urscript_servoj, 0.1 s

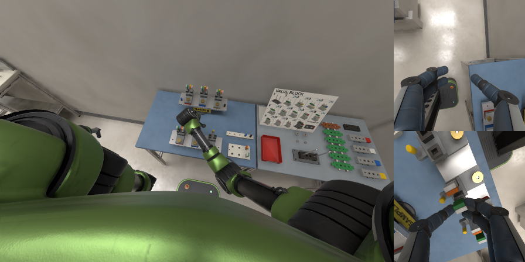R joints -46 17 85 -35 -86 -114, 484 107 180, -2 2 -100, -92 38 3, 13, tips 0 -16 145, 12 17 147, -12 11 144. L joints 79 0 133 47 -109 111, 238 570 337, 11 23 -97, 98 -19 7, 41, tips 0 30 145, 12 -29 146, -12 -29 147. Torso joints 837. Base. Camera 94 14 962, 43 8 -90, 19 -98 0
servoj([-0.7965, 0.2980, 1.4813, -0.6135, -1.5007, -1.9959]) # right
rq_move(229) # right
set_thumb([0.000, -0.016, 0.145]) # right
set_index([0.012, 0.017, 0.147]) # right
set_middle([-0.012, 0.011, 0.144]) # right
servoj([1.3765, -0.0013, 2.3166, 0.8247, -1.9064, 1.9350]) # left
rq_move(171) # left
set_thumb([0.000, 0.030, 0.145]) # left
set_index([0.012, -0.029, 0.146]) # left
set_middle([-0.012, -0.029, 0.147]) # left
set_torso([0.837])
set_base([0.000, 0.000, 0.0000])

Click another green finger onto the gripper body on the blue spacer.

servoj([-0.7939, 0.3023, 1.4588, -0.6118, -1.4880, -1.9906]) # right
rq_move(255) # right
set_thumb([0.000, -0.011, 0.143]) # right
set_index([0.012, 0.008, 0.144]) # right
set_middle([-0.012, 0.011, 0.145]) # right
set_index([0.012, -0.028, 0.146]) # left
set_base([0.000, 0.000, -0.0001])
